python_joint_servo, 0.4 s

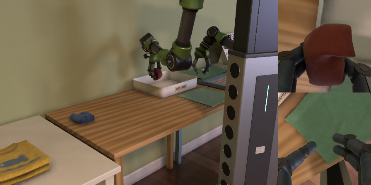R joints -20 -1 114 35 -92 125, 431 -28 162, 0 0 -100, -13 -99 0, 27, tips 0 -22 146, 12 21 146, -12 21 146. L joints 9 10 96 37 -89 117, 553 224 131, 0 0 -100, 51 -86 0, 2, tips 0 8 143, 12 -11 146, -12 -12 146. Torso joints 699. Base. Camera -1102 825 589, 91 -27 -31, -29 -96 -1
right.servo_j([-0.347, -0.017, 1.995, 0.608, -1.603, 2.184])
right.gripper.move(0.027)
right.move_thumb(0.000, -0.022, 0.146)
right.move_index(0.012, 0.021, 0.146)
right.move_middle(-0.012, 0.021, 0.146)
left.servo_j([0.149, 0.170, 1.681, 0.640, -1.551, 2.040])
left.gripper.move(0.002)
left.move_thumb(0.000, 0.008, 0.143)
left.move_index(0.012, -0.011, 0.146)
left.move_middle(-0.012, -0.012, 0.146)
torso.move(0.699)
base.move(0.000, 0.000, 0.000)

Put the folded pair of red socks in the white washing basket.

right.servo_j([-0.345, -0.017, 1.995, 0.609, -1.604, 2.183])
left.servo_j([0.147, 0.170, 1.681, 0.640, -1.551, 2.040])
left.gripper.move(0.000)
left.move_thumb(0.000, -0.012, 0.133)
left.move_index(0.012, 0.006, 0.138)
left.move_middle(-0.012, 0.007, 0.137)
base.move(0.001, -0.004, -0.016)
